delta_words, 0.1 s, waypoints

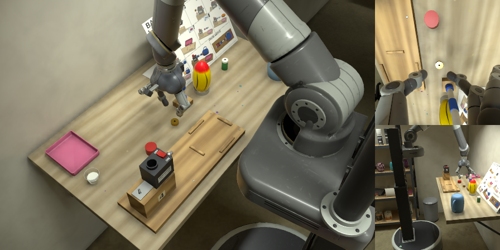R -82 947 877, 3 100 0, -71 2 70, 46, tips 0 -36 176, 30 124 158, 0 33 178, -30 125 157. Base. Camera 1056, -2 77 64, 100 3 0

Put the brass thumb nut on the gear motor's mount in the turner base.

R right 2 down 26 away 11 ccw 6 tipleft 1 close 1t500501500i500501500m500500500r500499501 B500500500
